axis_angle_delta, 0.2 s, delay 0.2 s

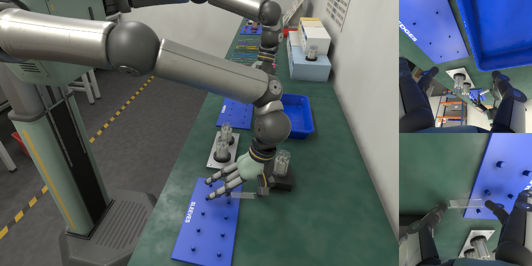R 653 -174 25, -19 4 -98, -93 -33 16, 75, tips 0 -47 145, 23 99 132, 0 46 147, -23 102 129. L 643 203 105, -15 -34 -93, 92 -39 0, 105, tips 0 62 145, 23 -102 129, 0 -61 147, -23 -102 129. Base. Camera 664 -664 568, -21 79 -58, 97 24 -3

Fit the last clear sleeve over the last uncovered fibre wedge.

right position: -0.3 -0.2 -0.1; rotation: 0.45 -0.89 0.05 1.5; gripper: 7.7; thumb: 0.0 -0.2 0.0; index: 0.0 0.4 -0.4; middle: 0.0 0.0 0.0; ring: 0.0 -0.1 0.0
left position: 0.0 -0.1 0.0; rotation: 0.98 -0.06 0.16 0.1; gripper: 10.6; thumb: 0.0 0.0 0.0; index: 0.0 0.0 0.0; middle: 0.0 -0.1 0.0; ring: 0.0 0.0 0.0
base: 0.0 0.0 0.0
